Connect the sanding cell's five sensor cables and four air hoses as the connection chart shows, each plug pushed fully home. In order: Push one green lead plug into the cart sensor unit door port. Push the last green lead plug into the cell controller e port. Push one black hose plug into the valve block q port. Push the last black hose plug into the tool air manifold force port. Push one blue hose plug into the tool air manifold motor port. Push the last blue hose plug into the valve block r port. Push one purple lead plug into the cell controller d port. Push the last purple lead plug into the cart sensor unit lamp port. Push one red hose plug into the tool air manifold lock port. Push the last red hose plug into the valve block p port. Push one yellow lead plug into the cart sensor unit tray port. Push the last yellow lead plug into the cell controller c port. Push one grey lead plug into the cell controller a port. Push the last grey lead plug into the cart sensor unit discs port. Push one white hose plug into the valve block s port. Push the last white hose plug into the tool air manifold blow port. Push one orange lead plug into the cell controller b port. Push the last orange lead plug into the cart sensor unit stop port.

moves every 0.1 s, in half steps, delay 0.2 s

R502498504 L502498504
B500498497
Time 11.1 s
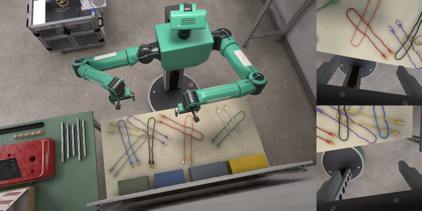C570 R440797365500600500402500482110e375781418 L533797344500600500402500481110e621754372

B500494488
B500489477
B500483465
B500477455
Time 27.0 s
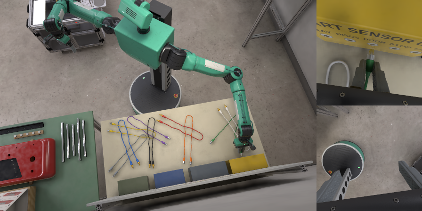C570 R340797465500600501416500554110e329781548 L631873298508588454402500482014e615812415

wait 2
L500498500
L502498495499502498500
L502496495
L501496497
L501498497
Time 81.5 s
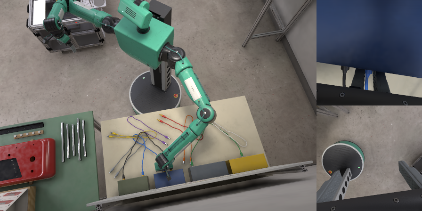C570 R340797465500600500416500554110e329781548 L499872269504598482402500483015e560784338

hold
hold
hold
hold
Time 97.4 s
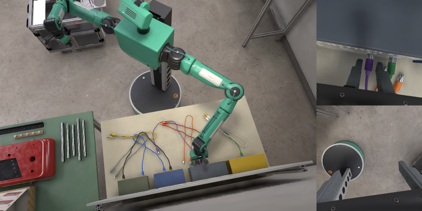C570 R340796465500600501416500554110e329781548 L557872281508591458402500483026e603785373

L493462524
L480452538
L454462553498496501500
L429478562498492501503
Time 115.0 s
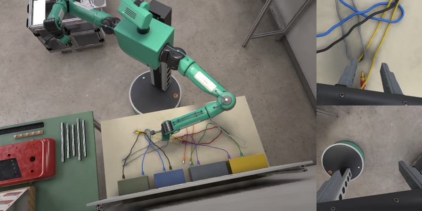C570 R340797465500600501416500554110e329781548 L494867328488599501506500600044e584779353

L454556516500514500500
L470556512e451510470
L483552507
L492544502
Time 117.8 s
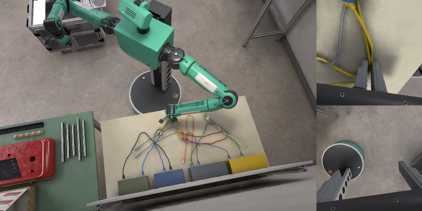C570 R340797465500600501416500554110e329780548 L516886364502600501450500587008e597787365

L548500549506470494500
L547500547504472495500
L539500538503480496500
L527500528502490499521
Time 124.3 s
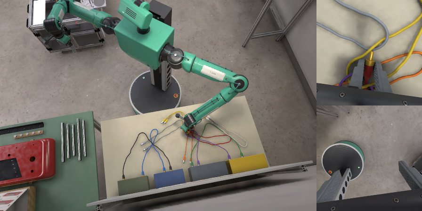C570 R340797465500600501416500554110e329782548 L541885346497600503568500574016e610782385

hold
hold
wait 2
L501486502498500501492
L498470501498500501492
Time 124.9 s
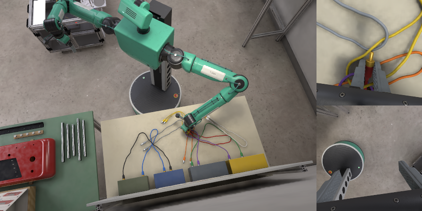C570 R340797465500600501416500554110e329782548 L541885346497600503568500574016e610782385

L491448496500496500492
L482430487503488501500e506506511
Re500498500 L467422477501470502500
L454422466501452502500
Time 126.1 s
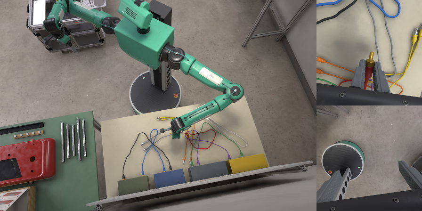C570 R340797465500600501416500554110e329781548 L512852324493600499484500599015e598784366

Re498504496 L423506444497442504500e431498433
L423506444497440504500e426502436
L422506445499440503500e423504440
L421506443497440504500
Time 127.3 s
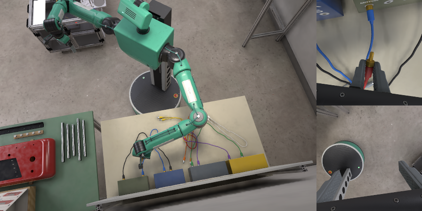C570 R340797465500600501416500554110e329781548 L461859285499599487400500508015e544788333

L465534444497470499500
L474538448498484501500e428520494
L486536458
L495532466
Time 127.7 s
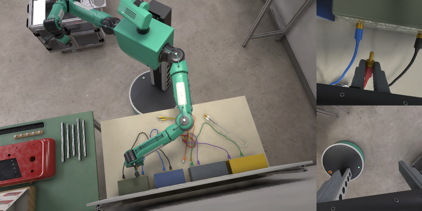C570 R340797465500600501416500554110e329781548 L452867273503599486401501483015e526792331

L502526478498500501500
L504516486
hold
hold
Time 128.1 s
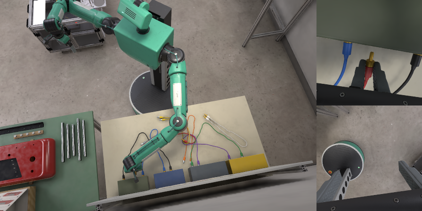C570 R340797465500600501416500554110e329780548 L451873267503599486401500483015e521796331

hold
hold
hold
L504498500
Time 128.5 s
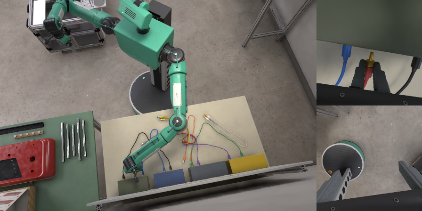C570 R340797465500600501416500554110e329780548 L451873267503599485401500483015e521796331

hold
hold
hold
hold
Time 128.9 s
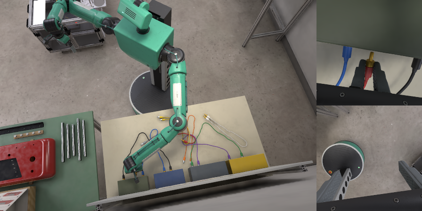C570 R340797465500600501416500554110e329780548 L451873267503599485401500483015e521796331

hold
hold
hold
hold
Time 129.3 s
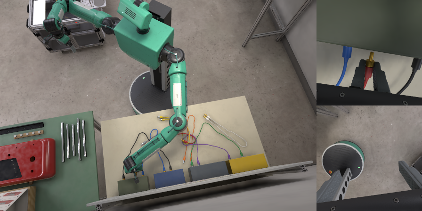C570 R340797465500600501416500554110e329780548 L451873267503599485401501483015e521796331

hold
hold
hold
hold
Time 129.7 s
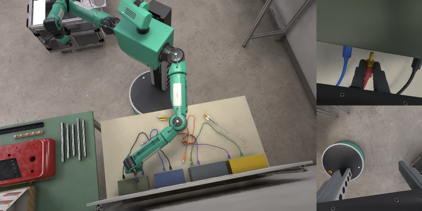C570 R340797465500600501416500554110e329780548 L451873267503599485401501483015e521796331

hold
hold
hold
hold
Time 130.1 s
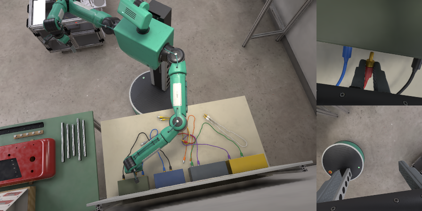C570 R340797465500600501416500554110e329780548 L451873267503599485401501483015e521796331

hold
hold
hold
hold
hold
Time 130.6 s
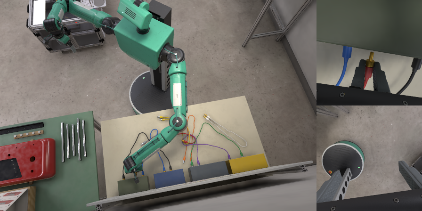C570 R340797465500600501416500554110e329780548 L451873267503599485401500483015e521796331

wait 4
L502500499503500501500
L503502496508498502500
L503502494511498503500
L502500495509498504500
L502498495
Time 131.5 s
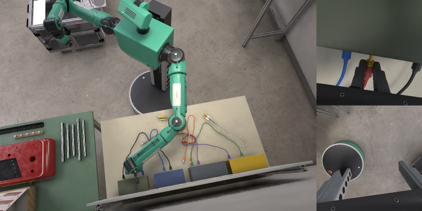C570 R340797465500600501416500554110e329780548 L451873266502600491402500482015e519797331

L503498494
L505498493500500500500
L504498491
L503498489
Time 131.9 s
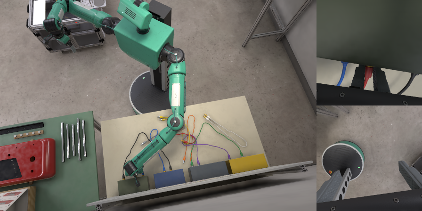C570 R340797465500600501416500554110e329780548 L452873264501600493402500482015e517798331

L504498491
L504498491
L505498488
L506498485
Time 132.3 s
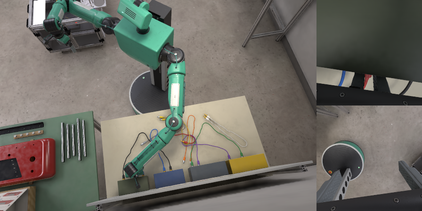C570 R340797465500600501416500554110e329780548 L452873262501600493402500482015e515798331

L506498485
L506498485
L506498483
L507500480
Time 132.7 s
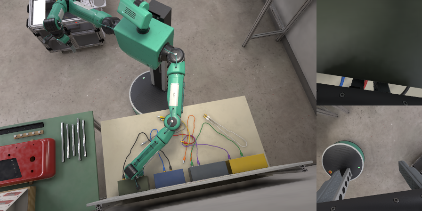C570 R340797465500600500416500554110e329780548 L452873261501600494402500482015e512799332

L508500477
hold
hold
hold
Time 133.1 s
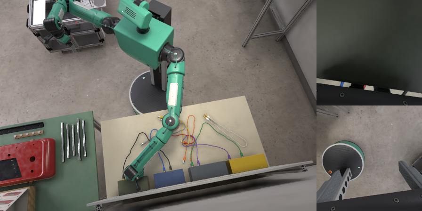C570 R340797465500600500416500554110e329781548 L452873260501600495402500482015e511799332

hold
hold
L503498494
L503498501497500499511
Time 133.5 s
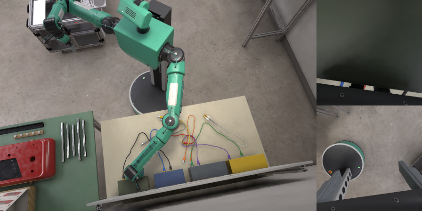C570 R340797465500600500416500554110e329781548 L452873260501600495402500482015e510799332

L501498502
L503498501498500501500
hold
L503494505
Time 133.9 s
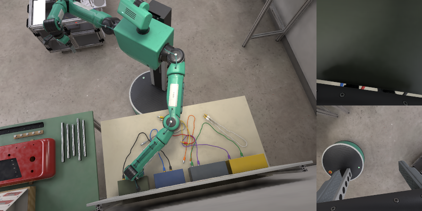C570 R340797464500600501416500554110e329780548 L452874259501600494402500482026e512799332

L499486507
L502474512
L508458527500502500500e539472497
Re496510493 L521446546498508501500
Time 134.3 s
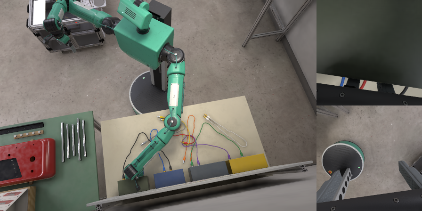C570 R340797465500600501416500554110e329780548 L452871261501600493402500482026e515797331

L544452563496528500500
L566464571490546499500
L582480567488556500500
L589488558489560501503
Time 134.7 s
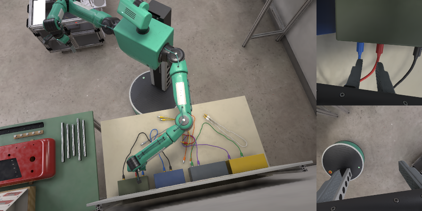C570 R340797465500600501416500554110e329780549 L460861273500599488400500502026e537790331

L594496551490562503500e620490539
L596498545490560503500
L602500544489560506500
L602500544490562508500
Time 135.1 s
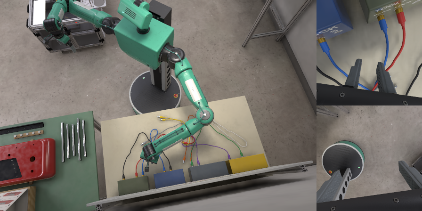C570 R340796465500600501416500554110e330780549 L480860284491598482411500546029e564788340

L598498542492562507500
L597500543493560508500
L594500542494558510500
L595498544494560510503
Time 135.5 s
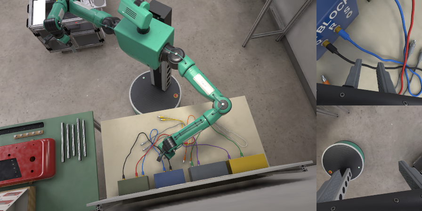C570 R340796465500600501416500554110e329780549 L502860294476596483441500581029e588786356

L597500543494560510500
L595506544497560511500
L591516546499560510500
L586528548500558512500
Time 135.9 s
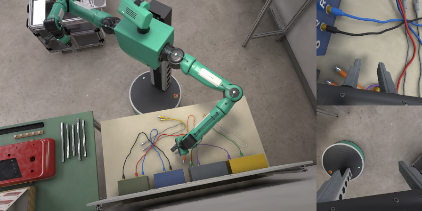C570 R340796465500600501416500554110e329780548 L523861303463593494483500599032e603783373

L576540547501552511500e518498529
Re497508495 L564544542499542507500e511504519
L543536533499526503500
L525524520
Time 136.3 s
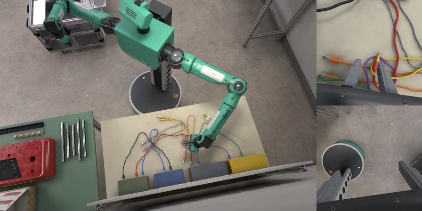C570 R340797465500600501416500554110e329782548 L540869313457590510521499598032e608782380

L514514513500502500500
hold
hold
hold
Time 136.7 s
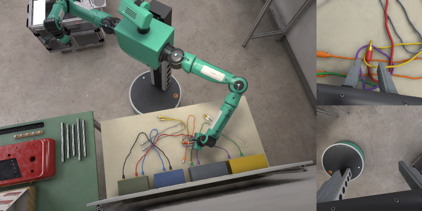C570 R340797465500600501416500554110e329781548 L544872316456589512526500597032e608782382

hold
hold
L498498501
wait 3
L491498505497498490497
L483498507496498480500
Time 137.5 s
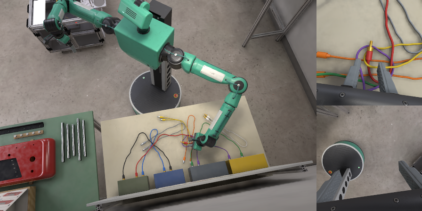C570 R340797465500600501416500554110e329781548 L543872315456589512526500597032e608782381

L478502510494498473497
L478510510493498470500
L481526506493498479497
L486542503496500489500
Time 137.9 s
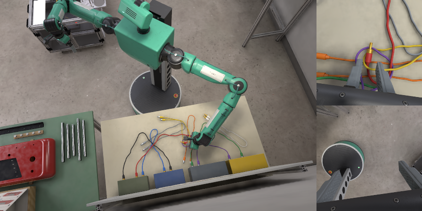C570 R340797465500600501416500554110e329781548 L540873317471595508524499597026e607783379

L491548505
L491542505499500498500
L495524503
L497510504
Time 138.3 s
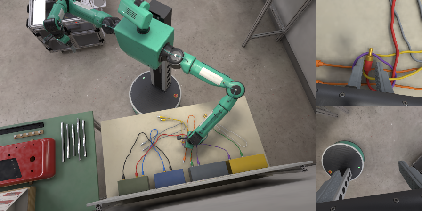C570 R340797465500600501416500554110e329781548 L537882317479598506524500597023e604784374

L499500503500500500497
hold
hold
L501498502500500500497
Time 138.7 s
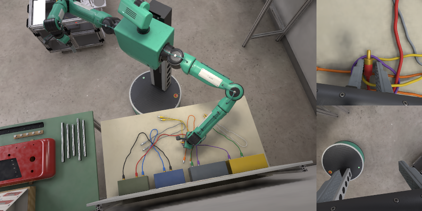C570 R340797465500600501416500554110e329781548 L536885318479598505524500597020e603785373

hold
L501498502500500500497
hold
hold
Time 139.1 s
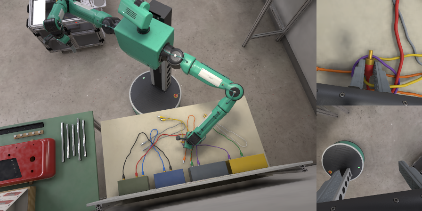C570 R340797465500600501416500554110e329781548 L536884318480598505524500597016e603785373

hold
hold
L501486502498500501492
L500472500499498503492
L499454498500484500492
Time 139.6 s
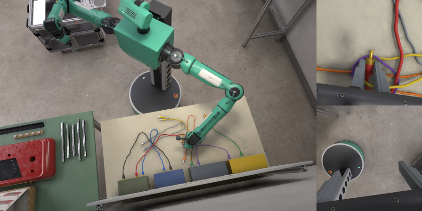C570 R340797465500600501416500554110e329781548 L536884318479598505524500597015e604784374

L495440496499470498500
L492440490499456498500
L492448486501442497500
L490458485503438496500
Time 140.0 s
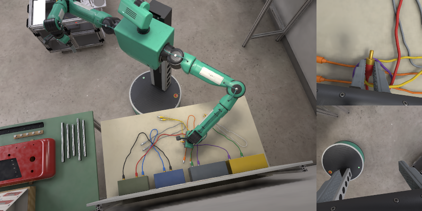C570 R340796465500600501416500554110e329781548 L535874316479598501508501600015e606783378

L485462481502440499500
L481466474502440499500
L479474470501438497500
L476482465501438497500
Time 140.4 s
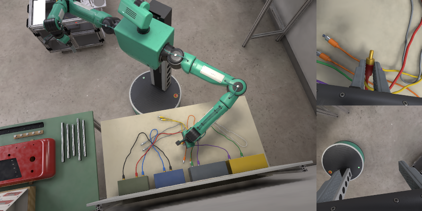C570 R340797465500600501416500554110e329781548 L533865312482598493462500592015e606782377

L475490463502438499500
L475496463504438498500
L475500463504438498500
L476502461502440499500e463506454
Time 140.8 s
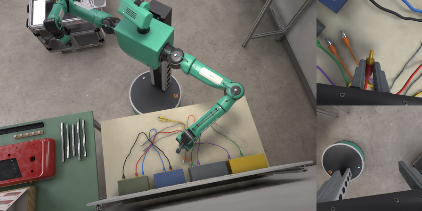C570 R340797465500600501416500554110e329781548 L527862304490599487424500564015e600785369

Re498504496 L476506461502438499500e461504453
L481508461502438499500
L484510459503440501500
L488516454503444501500
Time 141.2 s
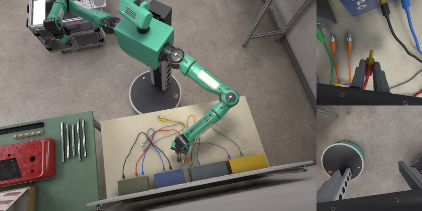C570 R340797465500600501416500554110e329781548 L522863295497599486403501522015e591786359

L495522453503454501500
L498530455500474500500
L500534463
L503526476
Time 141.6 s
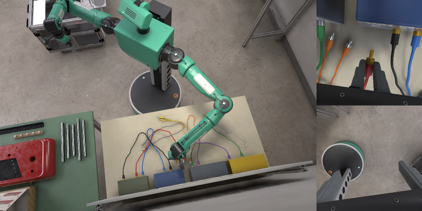C570 R340797465500600501416500554110e329781548 L519867284502599489401500484015e583789352

L503514489498500501500
L501506497
hold
hold
